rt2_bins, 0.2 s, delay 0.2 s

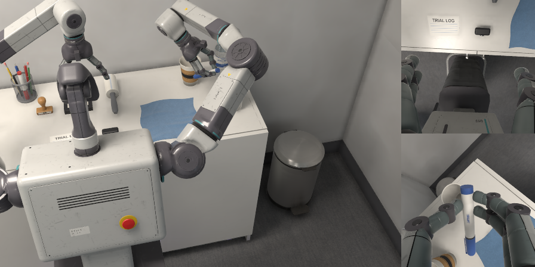R 558 -455 1019, -26 -61 -75, -75 62 -24, 11, tips 0 -15 145, 12 13 146, -12 14 146. L 490 -4 1111, 0 0 -100, 0 -100 0, 126, tips 0 75 145, 12 -74 147, -12 -74 147. Camera -777 -86 2104, 68 -17 -71, -23 -97 1

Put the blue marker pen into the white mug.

0 132 111 129 114 141 148 255 128 128 128 128 128 128 128 128 128 128 128 128 128 128 128 0 128 128 128 128 128 128 128 128 128
